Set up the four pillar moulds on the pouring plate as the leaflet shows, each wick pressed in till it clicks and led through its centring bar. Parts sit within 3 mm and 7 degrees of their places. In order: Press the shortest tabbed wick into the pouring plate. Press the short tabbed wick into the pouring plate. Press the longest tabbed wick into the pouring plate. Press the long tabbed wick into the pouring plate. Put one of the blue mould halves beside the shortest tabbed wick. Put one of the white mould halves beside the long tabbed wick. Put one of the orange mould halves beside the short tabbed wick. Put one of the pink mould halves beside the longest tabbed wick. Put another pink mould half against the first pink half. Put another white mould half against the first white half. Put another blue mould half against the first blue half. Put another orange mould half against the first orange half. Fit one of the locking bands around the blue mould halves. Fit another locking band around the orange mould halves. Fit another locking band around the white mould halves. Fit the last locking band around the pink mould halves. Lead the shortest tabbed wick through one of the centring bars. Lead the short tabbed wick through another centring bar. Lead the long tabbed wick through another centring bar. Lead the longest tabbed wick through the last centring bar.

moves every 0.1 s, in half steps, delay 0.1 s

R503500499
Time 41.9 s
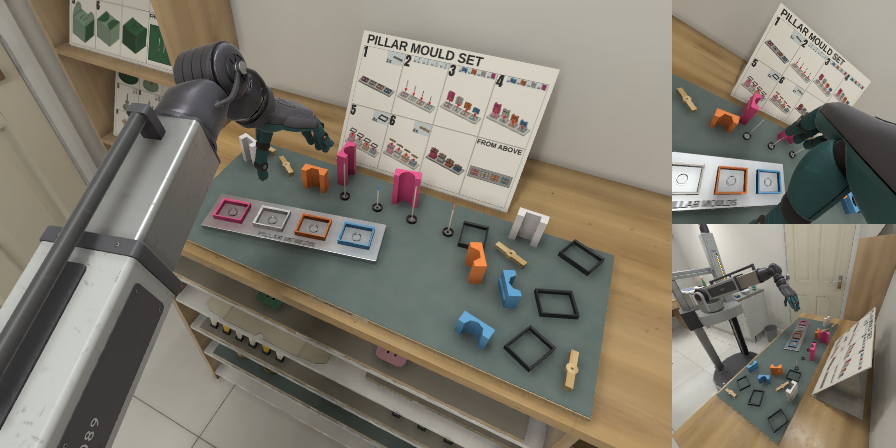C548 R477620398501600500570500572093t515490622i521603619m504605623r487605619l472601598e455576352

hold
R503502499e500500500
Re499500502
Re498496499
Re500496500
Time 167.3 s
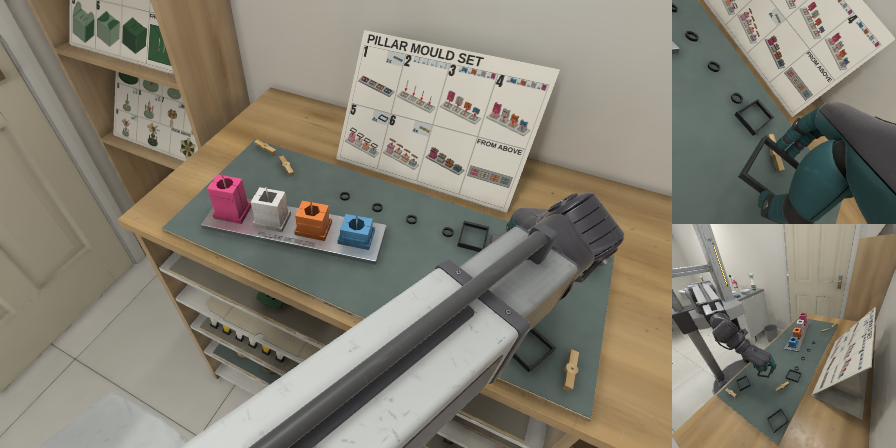C548 R567652372504600501515499599048t515515622i524578623m507577623r492528564l483531556e547600326

R385486552500506500500
R386486550500506500500
R386486550500506500500
R388486551501506498500
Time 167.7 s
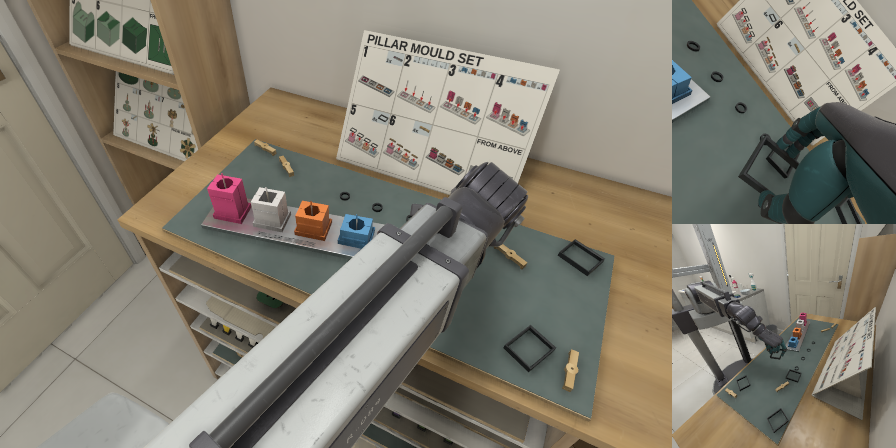C548 R543649382505600500519499598048t515515622i524578623m507577623r492528564l483531556e524598334

R388486551
R389490550500504500500
R392500549500504500500
R398512546500504500500
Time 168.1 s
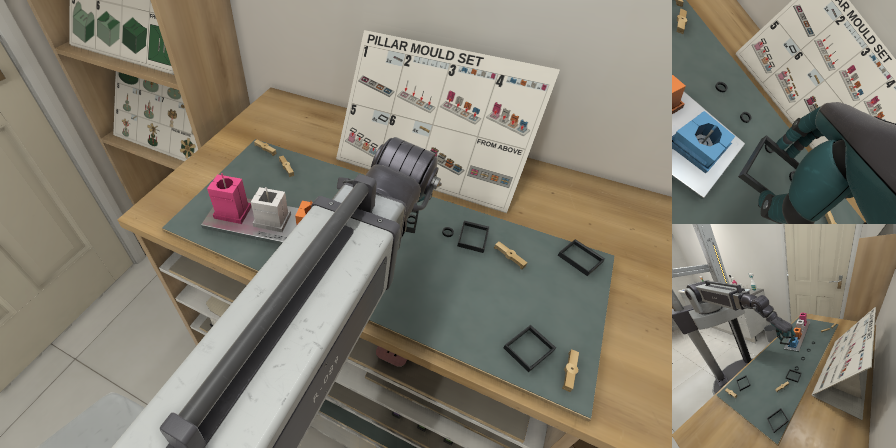C548 R519647393506600500523499597048t515515622i524578623m507577623r492528564l483531556e503596342

R419530537
R444542526499502502500
R471540514
R488532505
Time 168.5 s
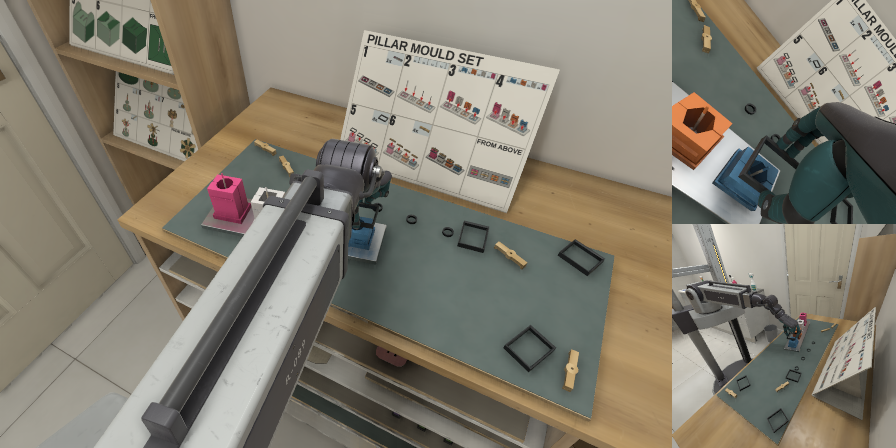C548 R506655399506600499525500597048t515515622i524578623m507577623r492528564l483531556e493602347

R497518501
hold
hold
hold
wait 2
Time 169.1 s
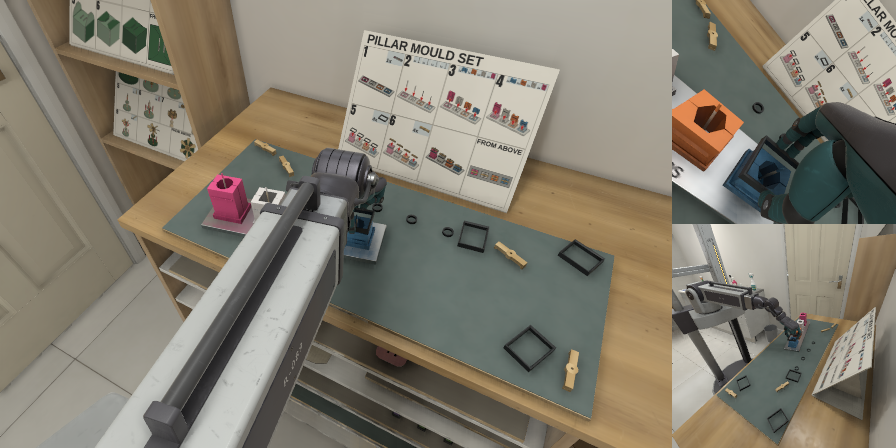C548 R505657399506600499524500597048t515515622i524578623m507577623r492528564l483531556e492604347

R504498500
hold
hold
R503500499
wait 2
R504506500
R506510501501502498500t500518496i500494500r500501498
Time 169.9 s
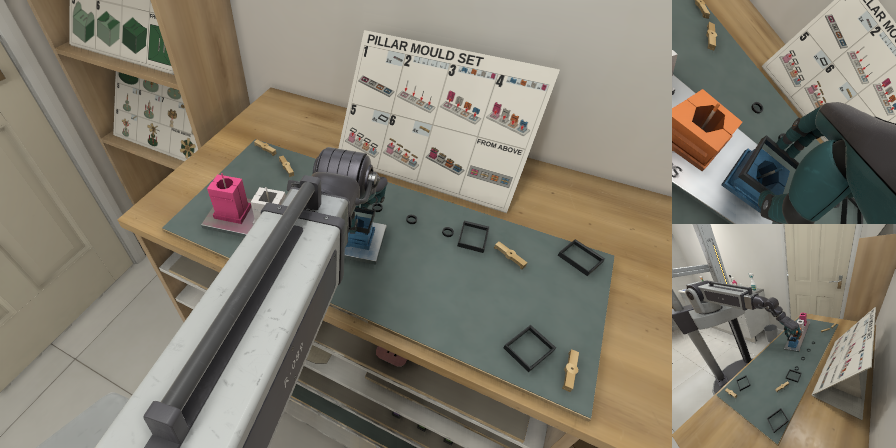C548 R505657399506600499524500597048t515515622i524578623m507577623r492528564l483531556e493604347

R506512501
R502510501
R503512499
R503514499
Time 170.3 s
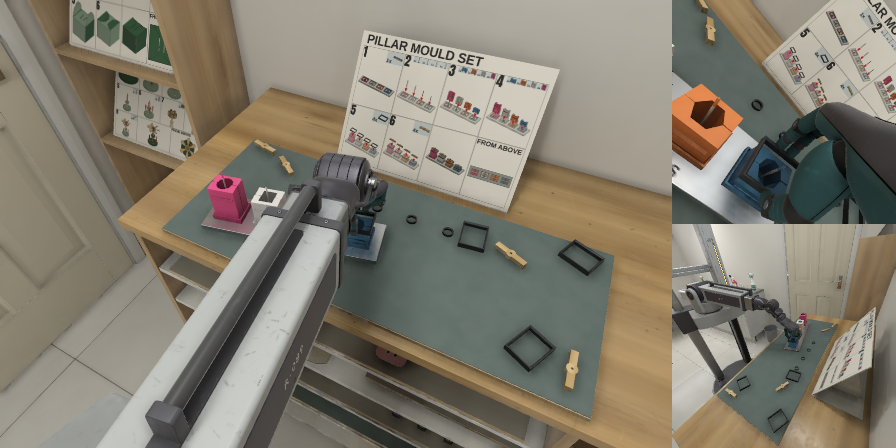C548 R506659399507600499525499597048t515516622i524578623m507578623r493529564l483531556e492606348

R503518499
R503520499t500514498i500495500m499491498
R503518499t500505499i500498500m500497499r500500499
R502518501t501499500i500501500m501500500r500499500
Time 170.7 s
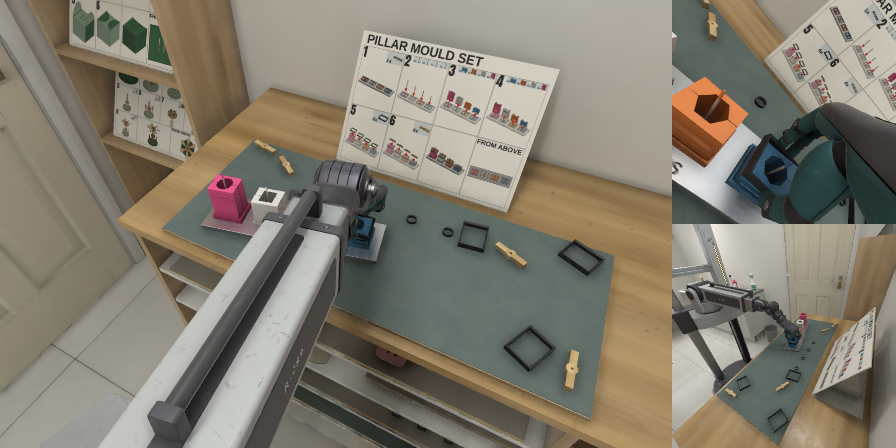C548 R506662399506600500525499597048t515516622i524579623m506578623r493529564l483531556e492608348

Rm501500500r499500500
Rt501499500m500501500r500500499
Rt500499500i500501500
R503500499t500497500i500503500m499503500r500500499
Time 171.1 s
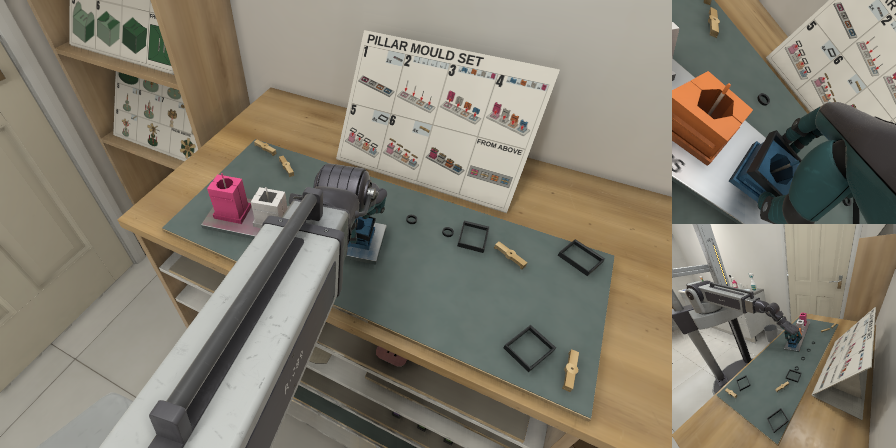C548 R506664399507600499525499597051t515514622i524580623m507580623r493528564l483531556e492610348

Rt500493500i500506500m500507500r500500503l500500502
Rt500499500i500495500m500496500r499503514l499502515
Rt499500500i500495500m500495500
Rt499500500
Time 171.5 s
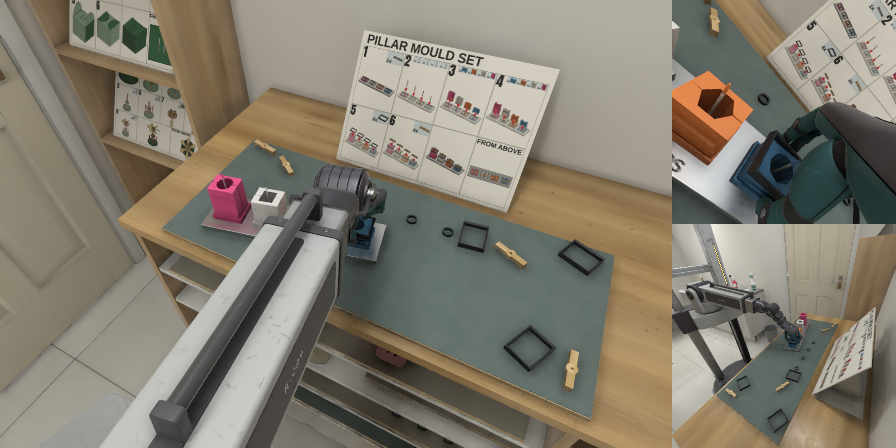C548 R506664399507600499525499597056t515510622i524580623m507581623r492530573l483531564e492610348

Rt500499500i499496500m500495500
Rt501504500i499498500m500498500
Rt501512499i499495500m500495499r500499497l501500498
Rt501519497i499493499m499492497r500499496l501499496
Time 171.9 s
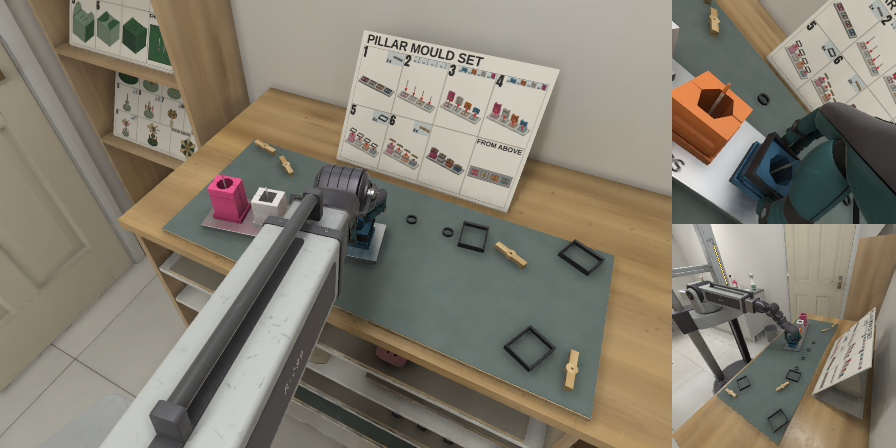C548 R506664399507600499525499597050t515511622i523576623m507577623r492532578l482532570e492610348

Rt501518497i499491499m499491497r500499496
Rt501519496i499488498m500488497r500499496l501499496
Rr500499496l502499496
R503496499r500499496
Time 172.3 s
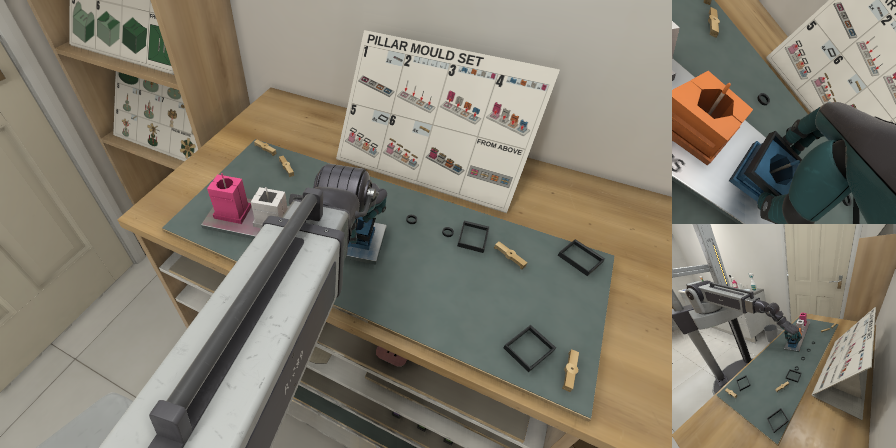C548 R506664399507600499525499597047t515514622i523575623m506576622r492530574l483531565e492610348

R503490499i500490499r500499496l501500496
R503482499
R503474499m499490498r500499496l500500497
R502470501r500499496l500500497
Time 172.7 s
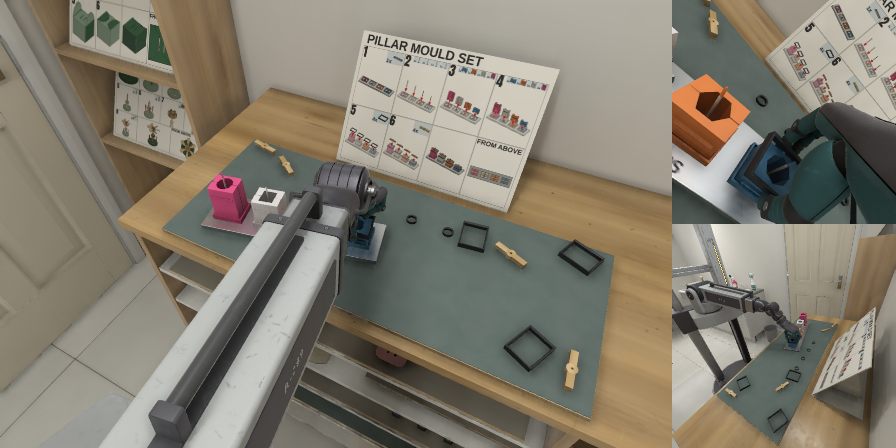C548 R506661399507600499525499597047t515514622i524575623m507575623r492529570l484531561e492607348

R502476501
R502486501r500500496l500500498
R503494499
hold
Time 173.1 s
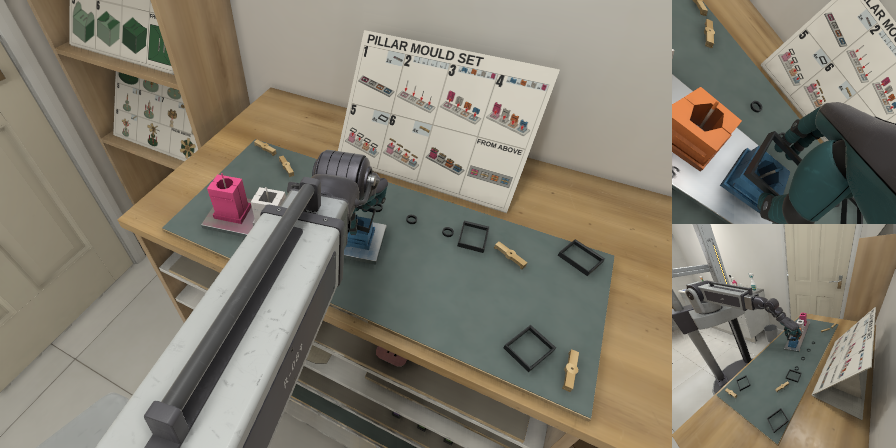C548 R506657399507600499525499597047t515514622i524575623m506576623r492528566l483531557e492604348

Rr499500497
hold
R503496499
R503488499
R507480499
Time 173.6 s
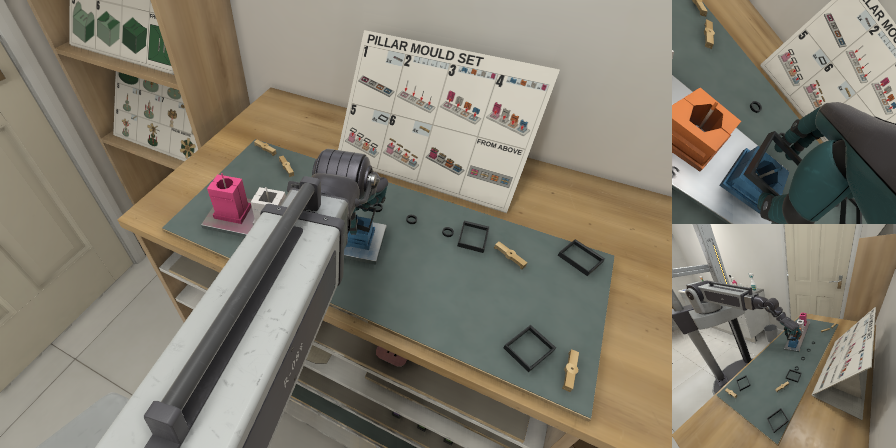C548 R506657399507600499525499597047t515514622i524575623m506576623r492528564l483530556e492603347

R516474496501500503500
R546476485
R588486467501500505500
R613510459503500506500
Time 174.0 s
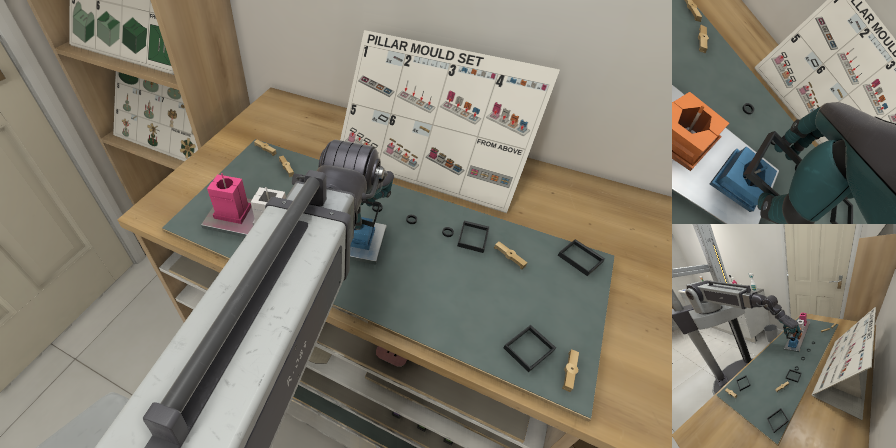C548 R512652397505600500525499597047t515514622i524575623m506576623r492528564l483530556e501600344

R615536460503500506500
R594556468502500504500
R560568479501500503500
R529564489
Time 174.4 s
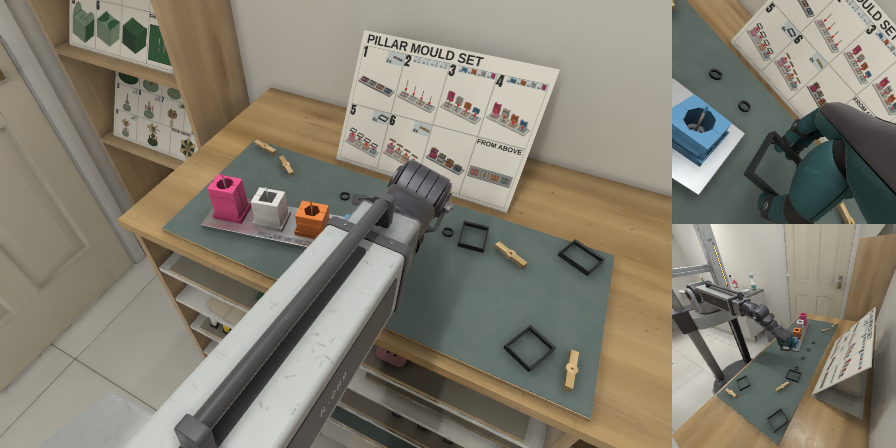C548 R533660389501600502525498597047t515514622i524575623m506576623r492528564l483530556e517609339

R512548495
R504528498
R503512499
hold
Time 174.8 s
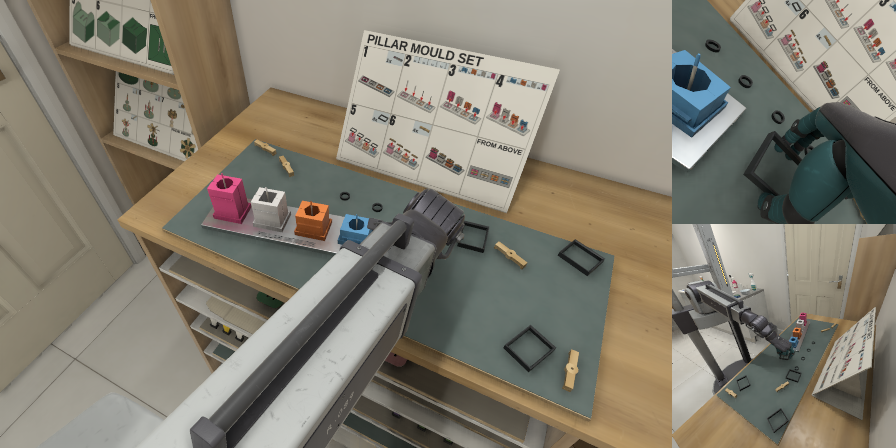C548 R535669388500600502525498597047t515514622i524575623m506575623r492528564l483530556e519614339

hold
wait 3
R500500500
hold
hold
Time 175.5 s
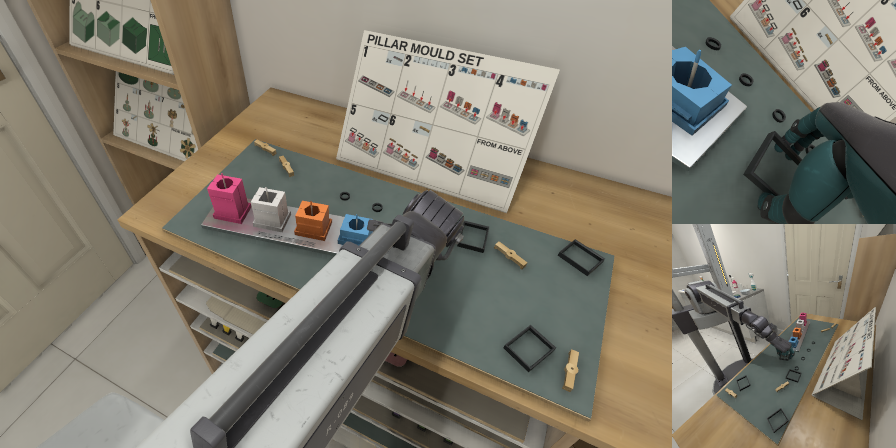C548 R535669388501600502525498597047t515514622i524575623m506575623r492528564l483530556e518614339

hold
R503506499t502531491i498483497m500484495r500501499l501501502
R503512499t504545482i497474494m499476491
R503514499t504547480i497473493m499475490l501500501
R502512501t505549478i497472492m499474490
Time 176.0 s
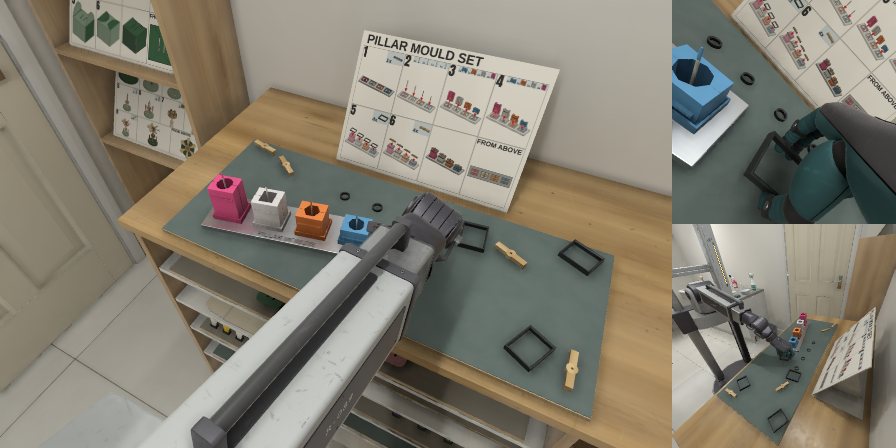C548 R535671388501600502525498597045t514515622i524574623m507574623r492529565l483531557e518616339

R502510501t505546480i497475493m499476491
R501508498t504534489i498483497m498484495
Rt502512498i499495500m498496499r500500499
Rt501500500i500501500m500502500r500500501
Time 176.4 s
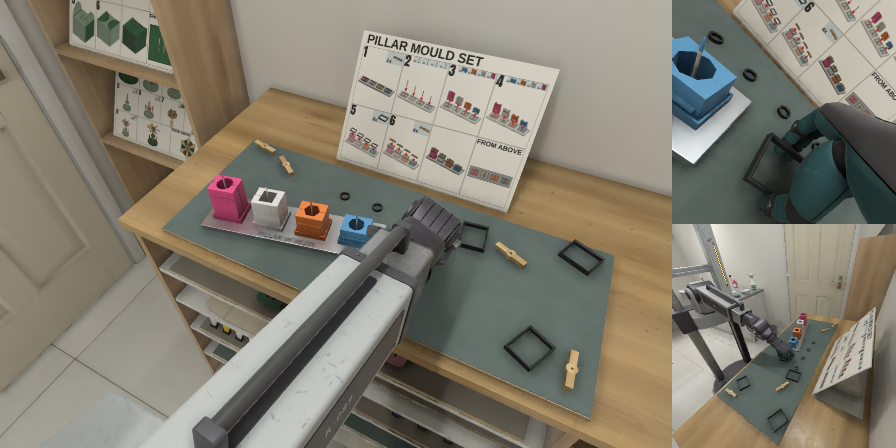C548 R535672388501600502525498597044t512514623i524573623m507573622r492529565l483531557e518617339

Rt501499500r499500500
Rt501499500i500500499m500501500r500500499
Rt501499500r500500499
Rt501497500i500502500m500503500
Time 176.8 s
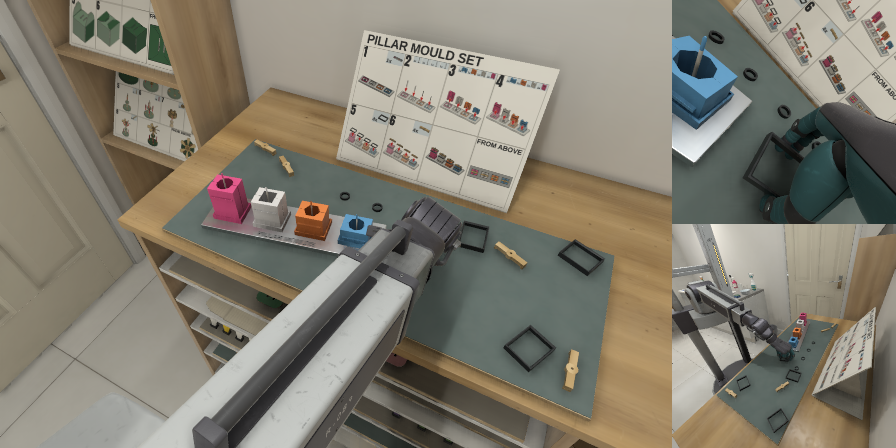C548 R535672388501600501525498597048t513513622i524576622m507576623r492529565l483531557e518617339

Rt502494500i500506501m500507500r500500503l500500502
Rt503492499i500511500m500510500r499501505l499501508
Rt503492499i500509500r499501505l500500506
Ri500505500m499504500l500500506
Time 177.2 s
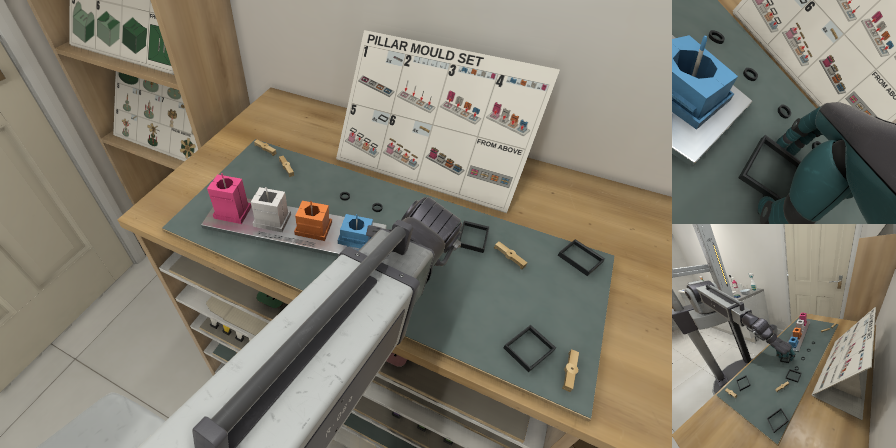C548 R535672388501600501525499597062t515507622i524584623m507584623r492529569l482531561e518617339

Rt501499500r500501503l500501507
Rt499503500r500501503
Rt499503501r500501503l500502505
Rt499503500r500501503
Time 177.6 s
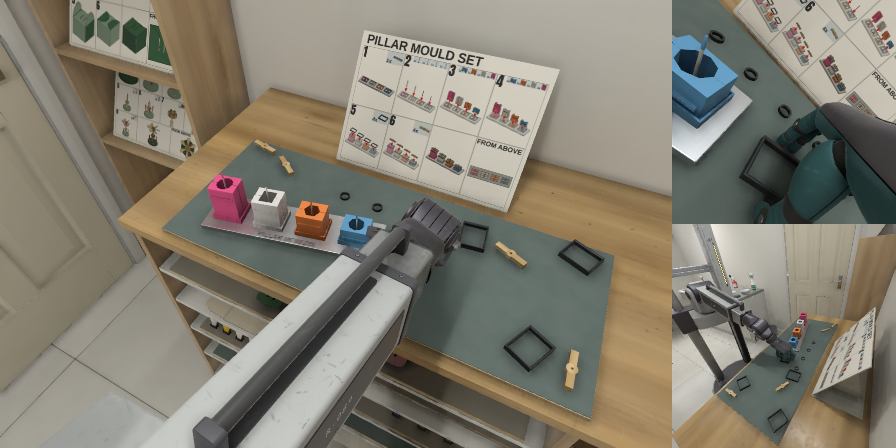C548 R535672388501600502525498597066t515506621i524587623m506587623r492531575l482531568e518617339

Rt499503500l500501502
Rr500500502
Rt500501500i500499500m500498500
R503500502503498499500t500503500i500495500m500495500l501500501
R503502502503496499500t500506500i500492500m500492500
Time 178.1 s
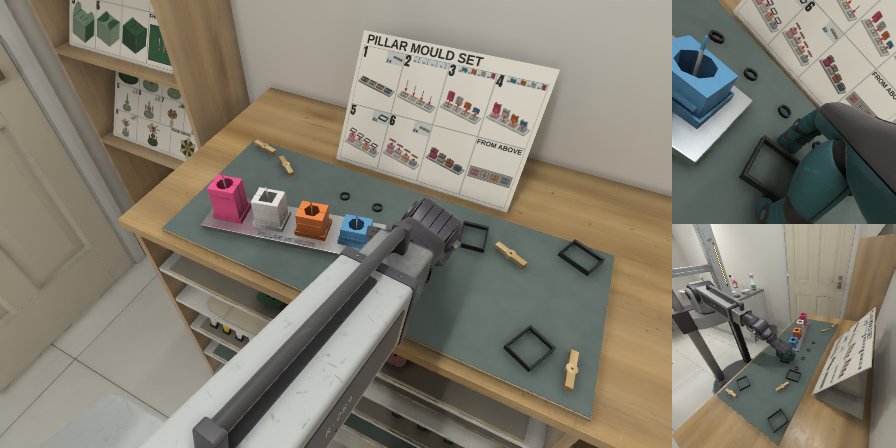C548 R535672388501600502525498597062t515509622i524586623m506585623r492531578l482532570e518617339

R503502502t500510500i500490500m500490500
Rt500511500i500491500m500495500
Rt500510500i500496500m500495500
Rt500501500m500498500
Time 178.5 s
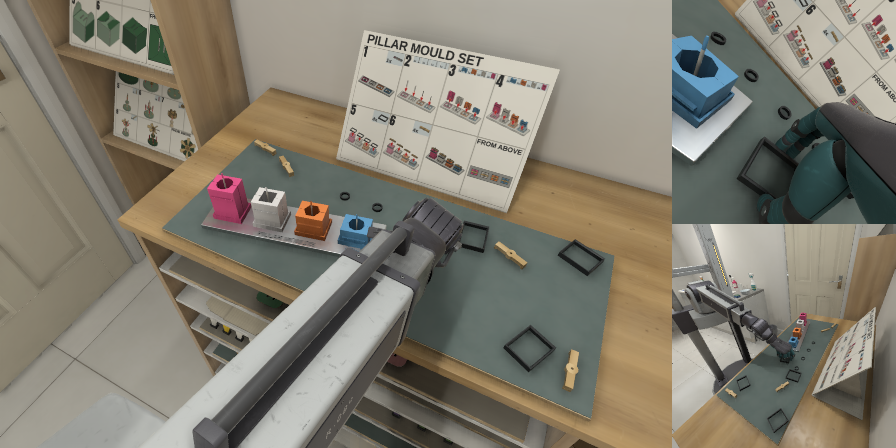C548 R535672389501600502523498597050t515512622i524577623m506577623r492531579l482532570e519617339

Rt500508499i499495500m500495499r500499497l501500498
Rt501515497i499492499m500492498r500499496l501499496
Rt501518497i499491499m500491498r500499496l502499496
Rt501520496i499488498m500488497r500499496l502499496
Rt501520496r500499496l502499496
R502502501r500499496l501499496
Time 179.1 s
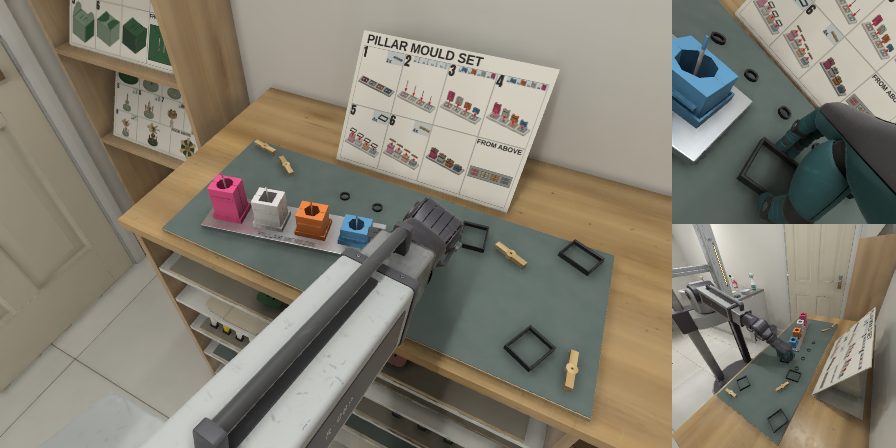C548 R535672389501600502523498597047t515513622i524576623m506575623r492530574l483531565e519617339

R502494501r500499496l501499496
R502486501i499489499r500499496l500500497
R503474499r500499496l500500498
R503468499r500499496l500500498
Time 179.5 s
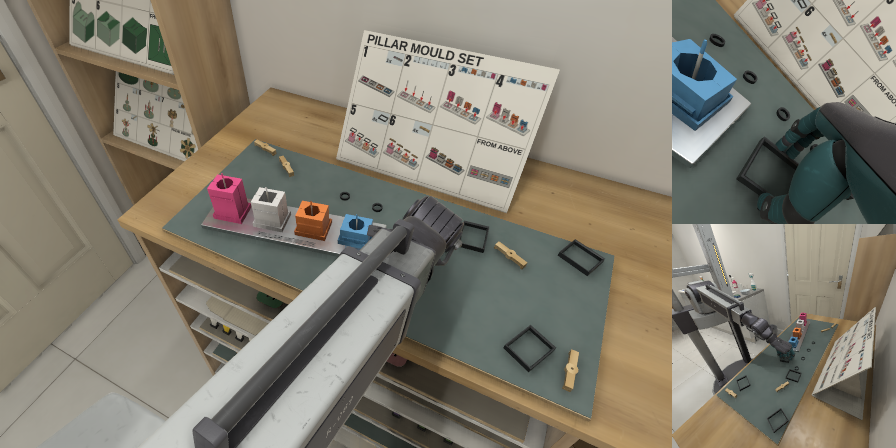C548 R535670389501600503523497597047t515513622i524576623m507575623r492529570l484530560e519615339

R503470499
R502478501r500500496l500501498
R502488501
hold
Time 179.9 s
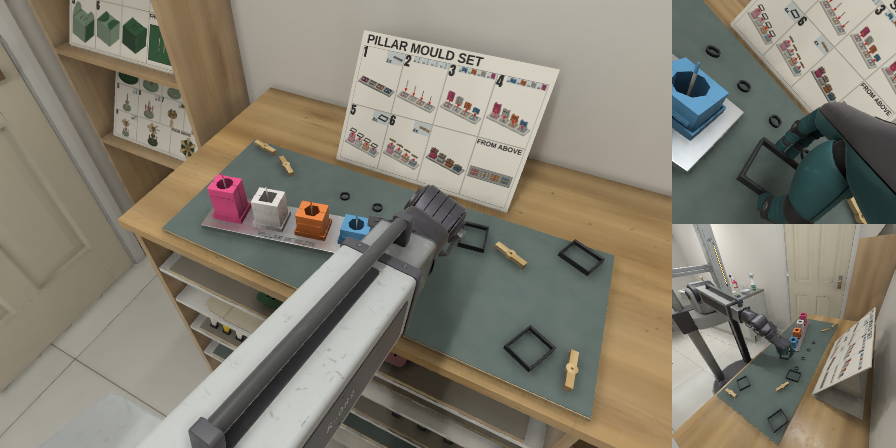C548 R535665389501600503523497597047t515513622i524576623m507575623r492528566l483530557e519611339

R503500499r500500497
hold
R503496499
R500482500
R497462501
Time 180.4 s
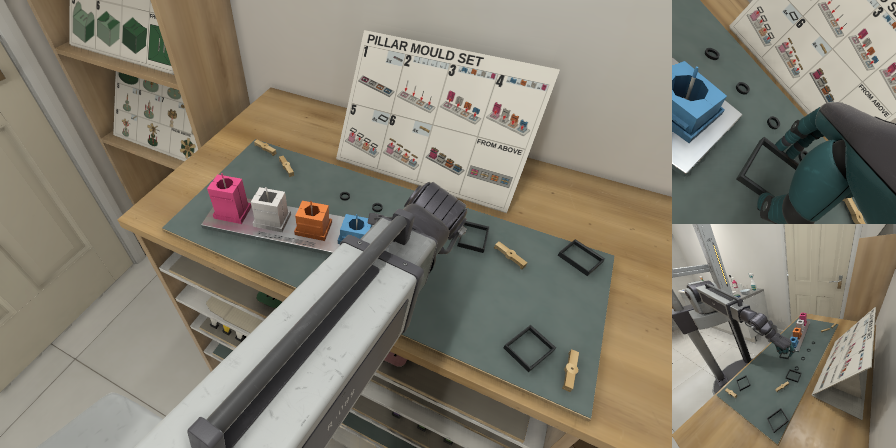C548 R535663389501600503523497597047t515513622i524576623m507575623r492528564l483531557e518610339

R485436505
R470420513
R441430522497502501500
R418456531
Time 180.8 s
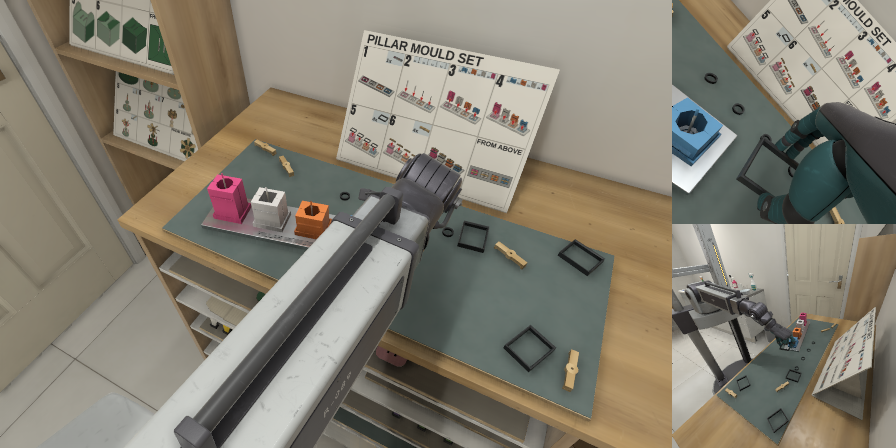C548 R528649391501600502524498597047t515513622i524576623m507575623r492528564l483531557e512598340

R406490536499502502500
R411516532499502502500
R431534525
R453542517
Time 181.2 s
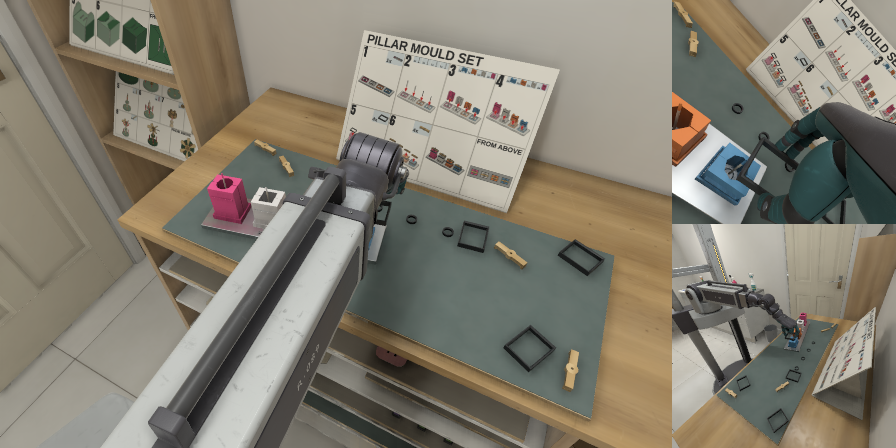C548 R509651398501600501525499597047t515513622i524576623m507575623r492528564l483531557e497599346

R478538510
R491528504
R500514500
hold
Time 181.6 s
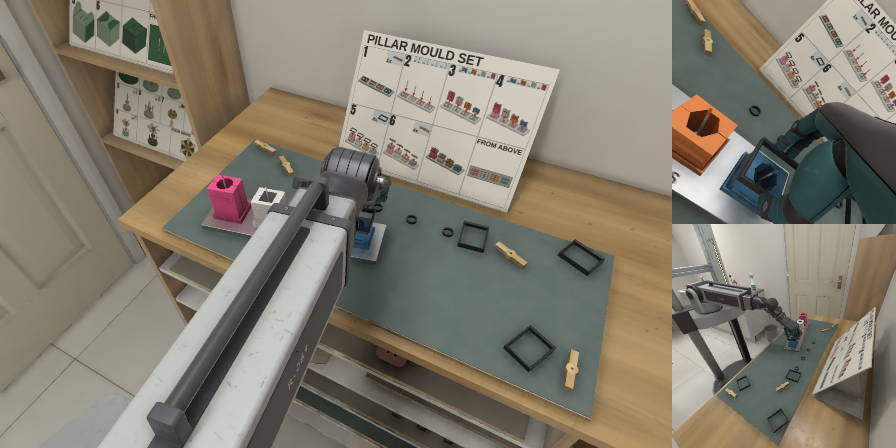C548 R506657399501600501525499597047t515513622i524576623m507575623r492528564l483531557e495604347

hold
R503500499
R503502499
R503506502499502502500
R503510502
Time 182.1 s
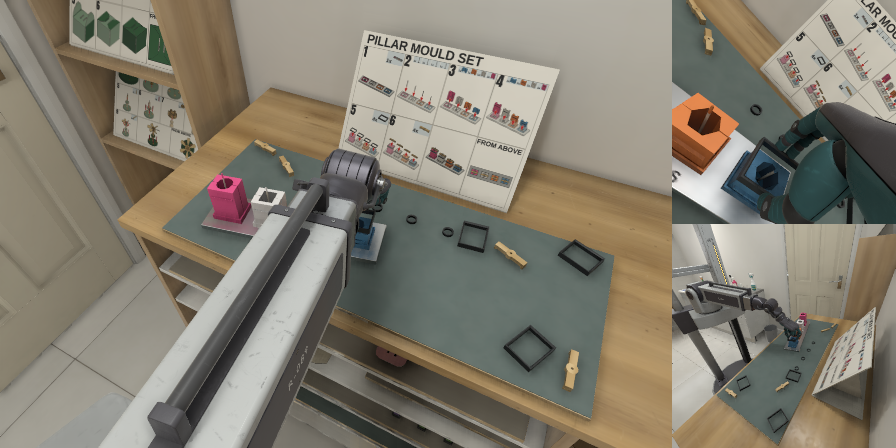C548 R506657399500600501526499597047t515513622i524576623m507575623r492528564l483531557e495604347

R503510499
R503510499
R503510499
R503514499
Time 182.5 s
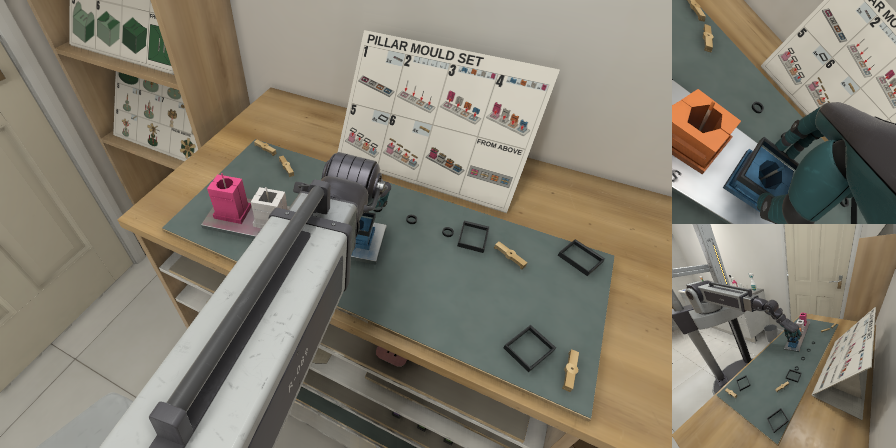C548 R506659399500600501526499597047t515513622i524576623m507575623r492528564l483531557e495606347

R503518499
R503520499
R503516499
R503512499
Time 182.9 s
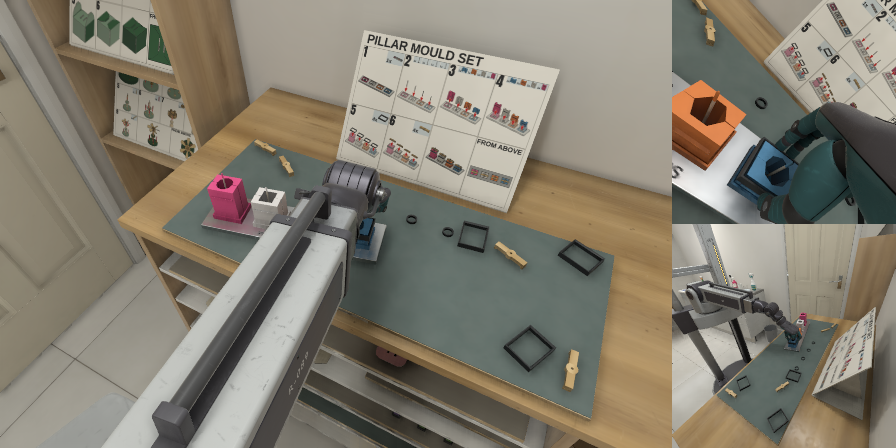C548 R506663399500600501526499597047t515513622i524576623m507575623r492528564l483531557e495609347

hold
hold
hold
Rt501519496i499490499m499490498
Rt500509499i500495500m500495499r500500499
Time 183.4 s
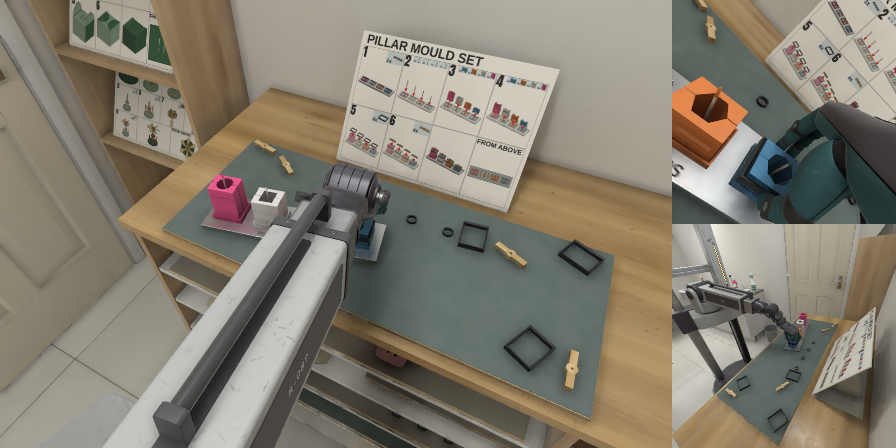C548 R506664399500600501526499597047t515513622i524576623m507575623r492528564l483531557e495610347

Rt500499500i500500499m501500500r500500501
Ri500501500m500501500r499500500
Rr500500499
Rt500499500i500501500m500501500r500500499
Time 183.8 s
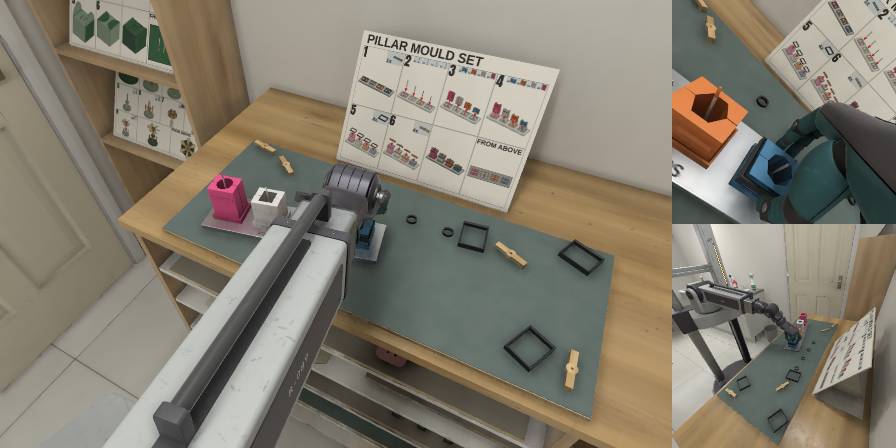C548 R506664399500600501526499597051t515512623i524577623m507577623r492528565l483531557e495610347

Rt500498500i500501500m500501500
Rt500495500i500505500m500506500r500500501l500500501
Rt500494500i500509500m500509500r500500503l500500506
Rt500497500m500507500r499502507l500500505
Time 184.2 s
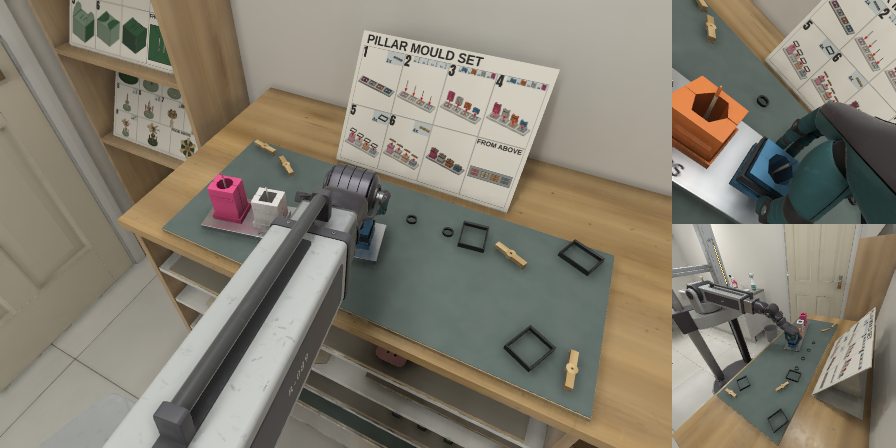C548 R506664399500600501526499597058t515508623i524581623m507581623r493528565l483531557e495610348

Rt500501500i500504500r499501507l500501509
R504488500l500501505
R504468500t500502500r500501503
R532458495500508500500r500501503l500501502
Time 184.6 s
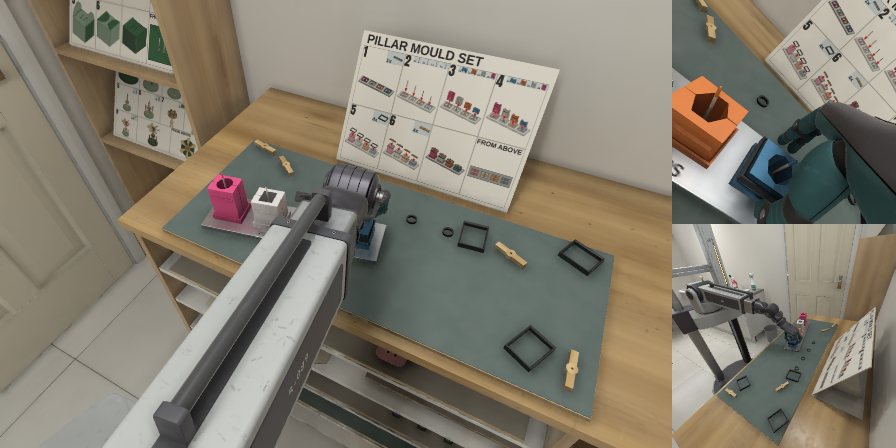C548 R506662399500600501526499597064t515508623i524587623m507586623r492529573l482531565e495608347

R572464490502516501500m500501500r500501503l500501502
R604482488502522501500r500501503l500501502
R621496486500524500500l500500504
R624508485499524497500
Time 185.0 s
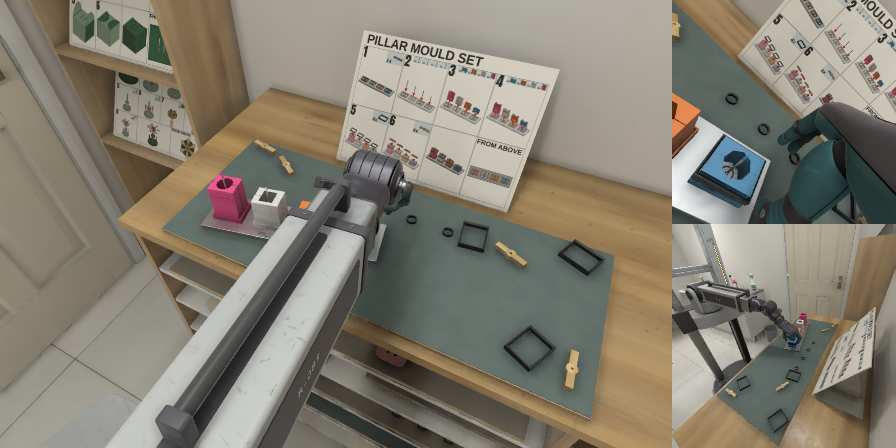C548 R522656397499600501537499593064t515508623i524587623m507587623r492531577l482532567e508604347

R624510485499524497500l500500503
R624510485501524498500
R624510485501524498500
R624512485501524498500
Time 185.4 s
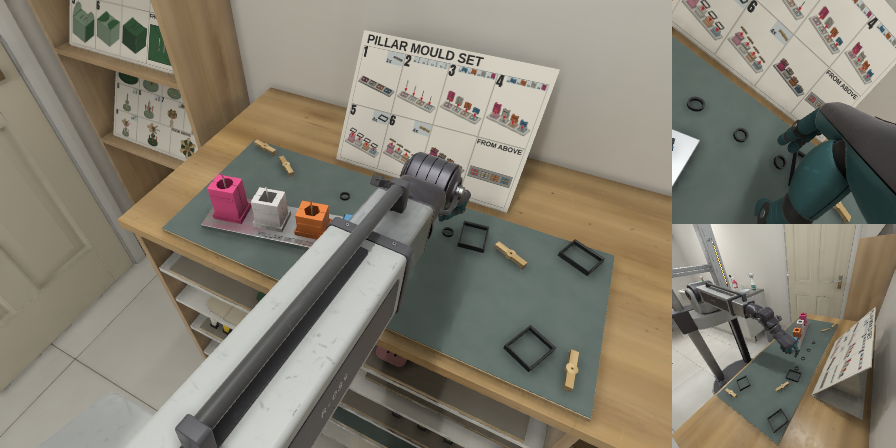C548 R547658394500600502552499585064t515508623i524587623m507587623r492531578l482532570e525606347

R624512485499522497500
R625512483499520497500
R624510485500520500500
R624510485500520500500
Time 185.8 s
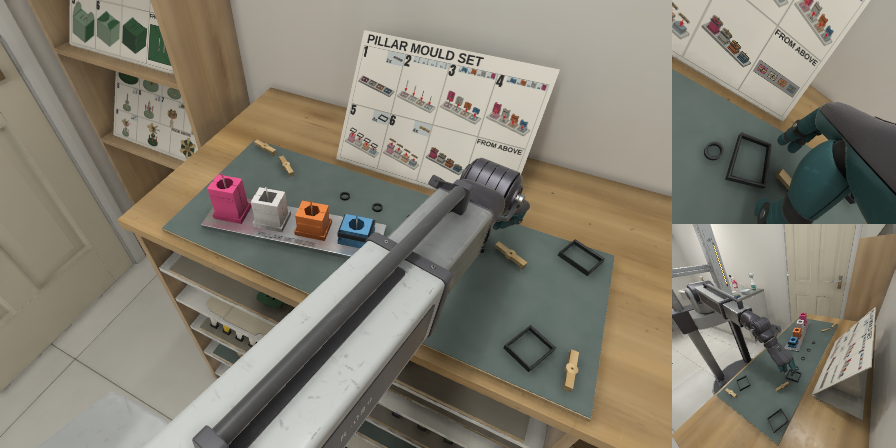C548 R572660391500600501565499576064t515508623i524587623m507587623r492531578l482532570e544608348

R624510485499520497500
R622510484499518497500
R619510485501516498500
R606512487501514498500
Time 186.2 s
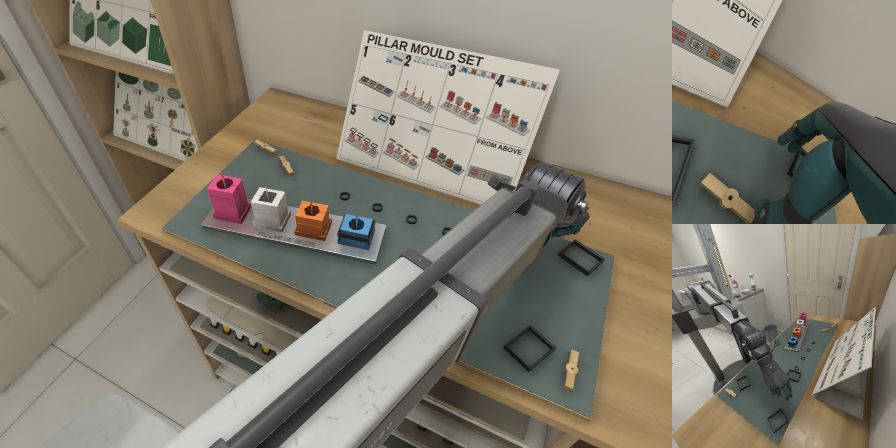C548 R597662388500600501574499567064t515508623i524587623m507587623r492531578l482532570e564610348

R588514490499512497500
R563514494499508497500
R540516495
R520514497501502498500
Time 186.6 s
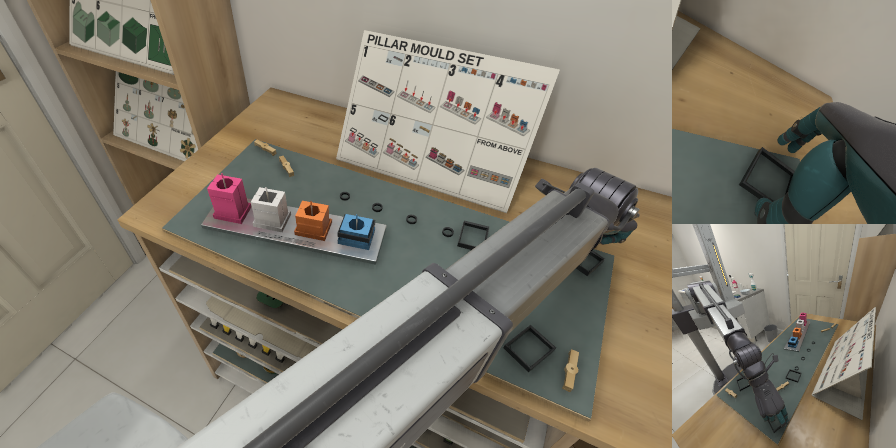C548 R614665386501600501579498561064t515508623i524587623m507587623r492531578l482532570e576613349

R507508499500502500500
hold
hold
R499510495501500498500
